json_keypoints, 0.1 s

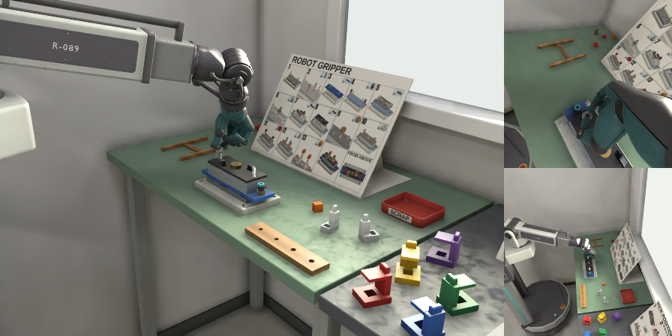R 522 -225 91, -34 17 -92, 93 22 -30, 0, tips 19 34 104, 18 61 105, 7 33 77, -9 30 70, -18 31 62. Base. Camera -393 -971 529, 75 54 -38, 58 -81 0
{"arm": {"points": [562.9, -246.1, 201.8, 513.0, -227.4, 93.8, 531.6, -223.0, 87.9], "thumb": [18.5, 34.4, 104.2], "index": [18.5, 60.5, 104.7], "middle": [6.8, 33.3, 77.2], "ring": [-8.6, 29.7, 69.9], "little": [-17.8, 30.7, 62.4]}, "base": [0.0, 0.0, 0.000]}

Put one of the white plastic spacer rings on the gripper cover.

{"arm": {"points": [562.9, -245.5, 196.0, 513.1, -226.8, 88.0, 531.6, -222.4, 82.1], "thumb": [18.3, 36.9, 101.5], "index": [19.4, 56.7, 102.9], "middle": [6.7, 33.3, 76.9], "ring": [-8.9, 29.7, 68.8], "little": [-16.4, 31.0, 62.6]}}
